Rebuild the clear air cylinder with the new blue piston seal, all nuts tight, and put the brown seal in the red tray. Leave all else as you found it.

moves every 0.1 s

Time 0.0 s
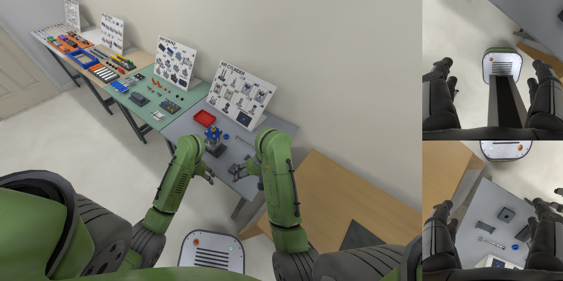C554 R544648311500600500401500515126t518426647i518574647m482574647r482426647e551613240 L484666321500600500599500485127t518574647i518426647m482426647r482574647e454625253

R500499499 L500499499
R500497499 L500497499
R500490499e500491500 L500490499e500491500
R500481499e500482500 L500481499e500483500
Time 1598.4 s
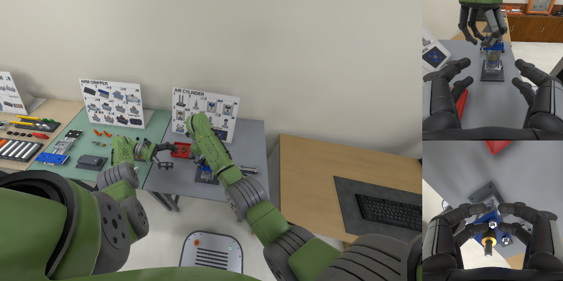C554 R489672350500600500561500579015t518485630i518516630m482516631r482485630e527613282 L454669348595526485485500401073t518544647i518456647m482457647r482544646e428617297

hold
hold
hold
Rt500505500i500495500m500494499r500505500
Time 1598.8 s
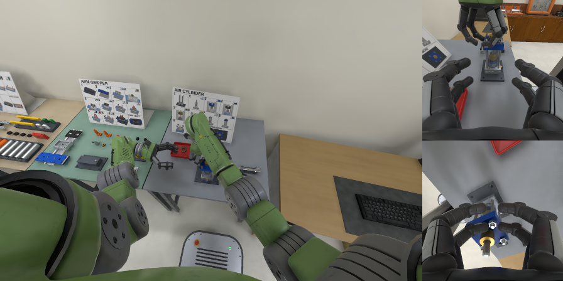C554 R489672350500600500557500582015t518485630i518515630m482516631r482485630e526613282 L454669348595526485485500401073t518544647i518456647m482457647r482544646e428617297

hold
Ri500495500m500495500r500505500
Rt500503500i500495500m500495500r500499500
Rt500503500i500495500m500501500r500499500
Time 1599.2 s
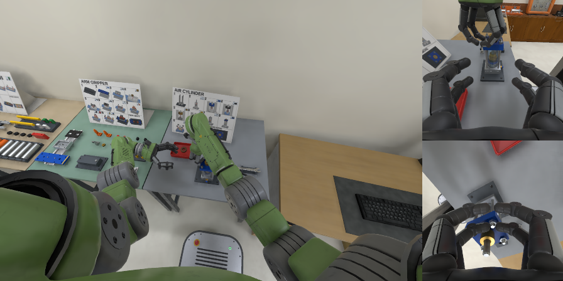C554 R489672350500600500557500582003t518490631i518509631m482511631r482487631e526613282 L454669348595526485485500401073t518544647i518456647m482457647r482544646e428617297

Rt500503500i500495500m500500499
Rt500504500i500496500
Rt500504500i500497500
Rt500501499i500497498m500497499r500504498
Rt500501497i500494496m500494497r500506497
Rt500502497i500493496m500493497r500507497
Rt500503498i500494497
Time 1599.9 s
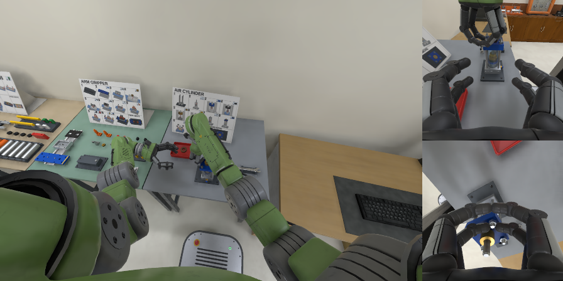C554 R489672350500600500557500582000t518493630i518505630m482512630r482488630e526613282 L454669348595526485485500401073t518544647i518456647m482457647r482544646e428617297

R502500500500510500500r500507497
R504500502500529500500t500504498i500494497m500492497r500508497
R506500503500543500500t500505498i500493496m500491496r500508496
R507500503500548500500t500505497i500492495r500509495
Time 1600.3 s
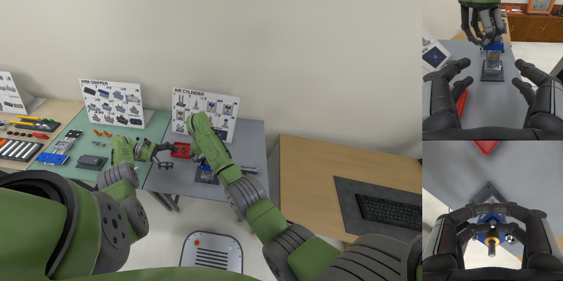C554 R490672351500600500582500558000t518493630i518504630m482511631r482488631e526613283 L454669348595526485485500401073t518544647i518456647m482457647r482544646e428617297

R508500502501548500500t500505497m500490495r500510495
R509500501501549500500t500506496i500491494m500489494r500511494
R508500500501539500500i500490494m500488494r500512494
R505500499500520500500t500507496i500489493m500488493r500513493
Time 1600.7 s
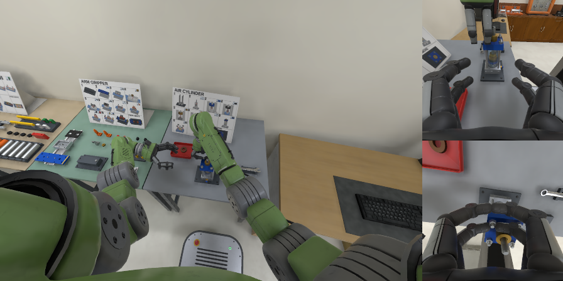C554 R492672352500600500600500496000t518493630i518504630m482511631r482488631e528616283 L454669348595526485485500401073t518544647i518456647m482457647r482544646e428617297

Ri500488493m500487493
Rt500508495i500488492m500486492r500514492
Ri500487491m500485491r500515491
Rt500507495i500489492m500487492r500514492
Rt500501498i500498497m500494496r500507496
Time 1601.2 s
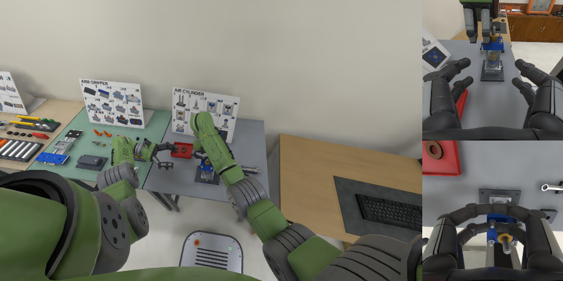C554 R493672352500600500600500492000t518494630i518504630m482511631r482488631e528616283 L454669348595526485485500401073t518544647i518456647m482457647r482544646e428617297

Rt500493500i500508500m500502499r500500499
Rt500491501i500511501m500504500r500497500
Rm500505500r500497500
Rr500497501
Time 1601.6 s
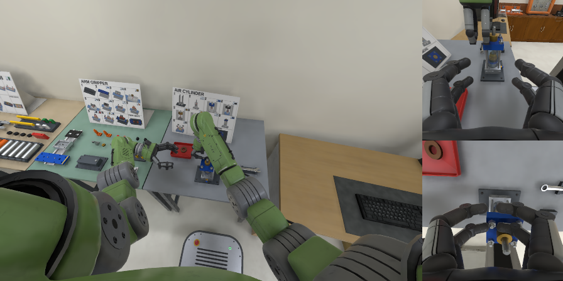C554 R493672351500600500600500492012t518485630i518513630m482514630r482486630e528616283 L454669348595526485485500401073t518544647i518456647m482457647r482544646e428617297

Rr500498500
Rr500499500
R499499499500489500500
R496499498500471500500m500501501
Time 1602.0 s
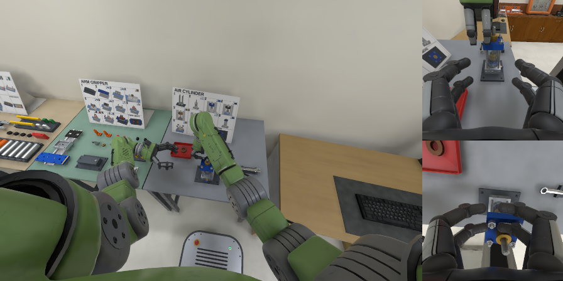C554 R492672352500600500600500503015t518484631i518515631m482515630r482484631e528616283 L454669348595526485485500401073t518544647i518456647m482457647r482544646e428617297

R494499498500457500500
R493499497500452501500r500501500
R494499496501452501500
R495499494501452501500
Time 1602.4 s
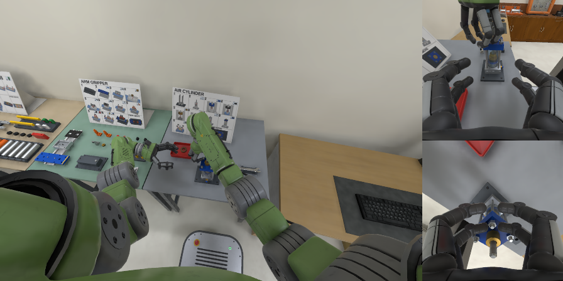C554 R489672351500600500576500565015t518484631i518515631m482516631r482485630e527614283 L454669348595526485485500401073t518544647i518456647m482457647r482544646e428617297

R497499494500462500500
R499499496500480500500
hold
hold
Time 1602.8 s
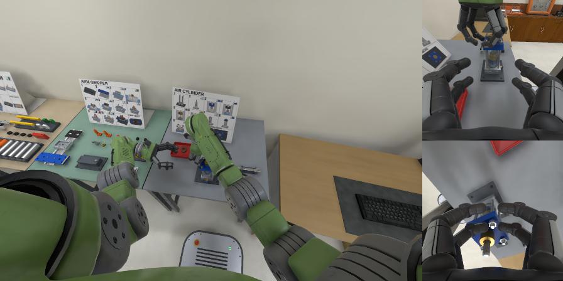C554 R489672350500600500556500583015t518484631i518515631m482516631r482485630e526613282 L454669348595526485485500401073t518544647i518456647m482457647r482544646e428617297

Rt500503500i500497500m500497500r500503500
Rt500505500i500495500m500495500r500505500
Ri500495500m500495500
R501499499500500500500t500504500i500495500m500495500r500499500
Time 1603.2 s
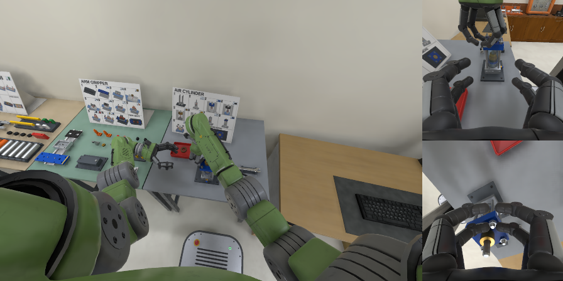C554 R489672350500600500557500582007t518488631i518511631m482512631r482487631e526613282 L454669348595526485485500401073t518544647i518456647m482457647r482544646e428617297

Rt500503500i500495500m500499500r500499500
Rt500503500i500495500
R501500498t500504500i500495500m500500499
Rt500504500
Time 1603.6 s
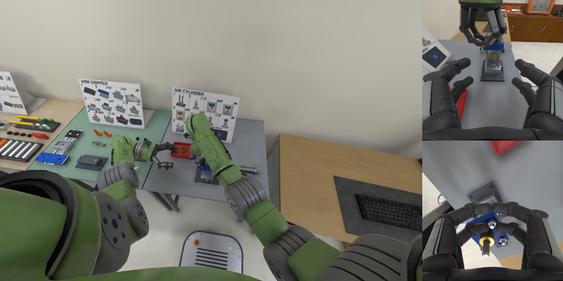C554 R489672350500600500557500582000t518492631i518506631m482512631r482486631e526613282 L454669348595526485485500401073t518544647i518456647m482457647r482544646e428617297

Rt500502500i500499500m500499500r500501500
Rt500502497i500494496m500494497r500506497
Ri500494496
Rt500503498i500493496m500493497r500506497
R501500499500503500500
R503500501500519500500i500495497
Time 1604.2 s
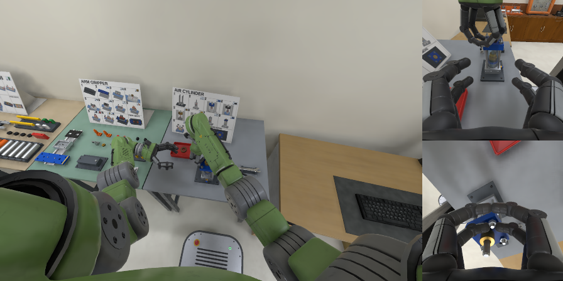C554 R489672350500600500560500580000t518493630i518505630m482511631r482487630e526613282 L454669348595526485485500401073t518544647i518456647m482457647r482544646e428617297

R505500503500537500500t500503498
R507500503500547500500i500494497m500493497r500507497
R508500502500549500500t500504497i500493496m500492496
R508500501501549500500m500491496r500508496
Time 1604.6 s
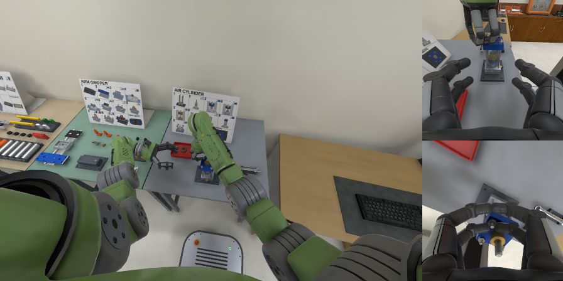C554 R491672351500600499594500535000t518493630i518505630m482511631r482487630e527614283 L454669348595526485485500401073t518544647i518456647m482457647r482544646e428617297

R508500500501545500500t500505497i500492495m500490495r500509496
R506500499501529500500i500491495r500510495
R503500499t500506496i500490494m500489494r500511494
R501500499500502500500m500488493r500512493
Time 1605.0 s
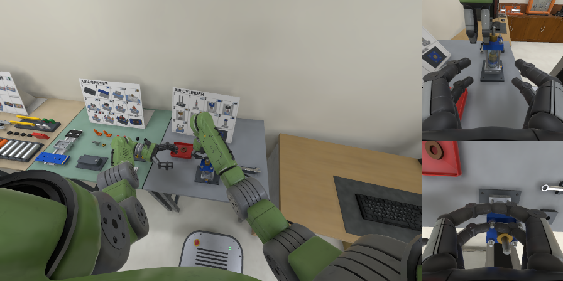C554 R493672352500600500600500492000t518493630i518504630m482511631r482487631e528616283 L454669348595526485485500401073t518544647i518456647m482457647r482544646e428617297

Rt500507496i500489493m500487493r500513493
hold
Rt500503497i500494495m500491495r500509495
Rt500496499i500504499m500499498r500503498
Rt500492501i500510500m500504500r500498500
Rt500492501i500511501m500505500r500497500
